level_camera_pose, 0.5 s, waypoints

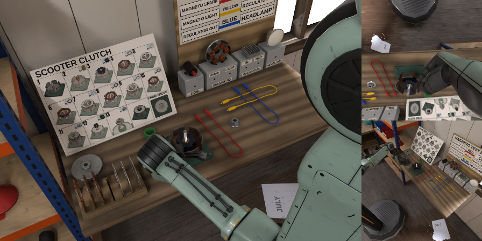R -52 761 598, 18 38 91, -21 92 -34, 0, tips 20 43 149, 22 69 150, 8 53 84, -14 50 76. Camera 856, -4 72 69, 100 6 0
R487690399518538591479592466000t500500500i500500500m500500500r500500500

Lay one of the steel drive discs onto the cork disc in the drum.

R486686399519546587469587461000t501500499i500501500m500500506r500499504
